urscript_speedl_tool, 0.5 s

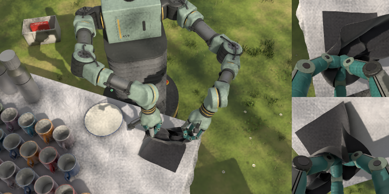R -27 1151 587, 7 98 -17, -8 17 98, 0, tips 0 -8 144, 6 7 143, -7 -3 141. L 120 1153 568, -45 86 -24, -88 -47 -1, 0, tips 0 5 147, 5 -3 143, -10 -6 146. Camera 1278, -4 83 56, 100 5 0

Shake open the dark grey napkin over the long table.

speedl(in_tool([-0.063, 0.105, -0.153, 0.00, -0.01, 0.12]), a=5) # right
rq_move(217) # right
set_thumb([0.000, 0.000, 0.000]) # right
set_index([0.000, 0.000, 0.000]) # right
set_middle([0.000, 0.000, 0.000]) # right
speedl(in_tool([-0.060, -0.005, -0.178, 0.04, -0.03, 0.46]), a=5) # left
rq_move(198) # left
set_thumb([0.000, 0.000, 0.000]) # left
set_index([0.000, 0.000, 0.000]) # left
set_middle([0.000, 0.000, 0.000]) # left
